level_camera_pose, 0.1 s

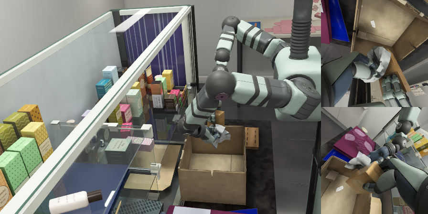R 159 723 1220, 0 100 -9, -55 -8 -83, 38, tips 14 12 104, 18 63 106, 3 63 105, -10 62 103. L 143 749 1177, 58 6 81, -24 -94 24, 0, tips 7 -39 102, 18 -39 104, 3 -46 109, -10 -38 103. Base. Camera 1093, -5 46 88, 99 11 0
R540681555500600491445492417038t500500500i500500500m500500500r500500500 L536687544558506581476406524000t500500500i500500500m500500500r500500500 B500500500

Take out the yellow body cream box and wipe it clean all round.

R540681555500600490445492417023t500533490i499480495m500490498r500496499 L537687545t509475486i498515492m502517491
